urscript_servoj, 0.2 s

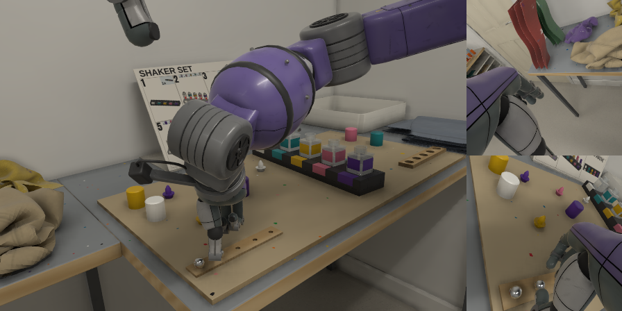R joints 102 -8 -103 70 -119 107 -32, 486 58 28, 0 0 -100, 38 -93 0, 18, tips 16 23 106, 17 71 108, 7 43 74, -10 40 66. L joints 105 77 -46 127 73 -103 60, 430 330 331, 0 1 -100, -94 -34 0, 96, tips 15 12 123, 21 -106 124, 4 -106 125, -13 -107 122. Torso joints 436. Base. Camera 247 464 318, 43 -85 -30, -90 -44 -5
servoj([1.7756, -0.1410, -1.7930, 1.2154, -2.0696, 1.8664, -0.5637]) # right
rq_move(206) # right
set_thumb([0.016, 0.023, 0.106]) # right
set_index([0.017, 0.071, 0.108]) # right
set_middle([0.007, 0.043, 0.074]) # right
set_ring([-0.010, 0.040, 0.066]) # right
servoj([1.8240, 1.3438, -0.7990, 2.2089, 1.2747, -1.7949, 1.0441]) # left
rq_move(0) # left
set_thumb([0.015, 0.012, 0.123]) # left
set_index([0.021, -0.106, 0.124]) # left
set_middle([0.004, -0.106, 0.125]) # left
set_ring([-0.013, -0.107, 0.122]) # left
set_torso([0.436])
set_base([0.000, 0.000, 0.0000])

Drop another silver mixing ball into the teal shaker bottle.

servoj([1.7720, -0.1397, -1.7965, 1.2165, -2.0733, 1.8613, -0.5602]) # right
rq_move(208) # right
set_thumb([0.017, 0.025, 0.106]) # right
set_index([0.017, 0.069, 0.108]) # right
set_ring([-0.010, 0.041, 0.066]) # right
set_base([0.000, 0.000, -0.0002])
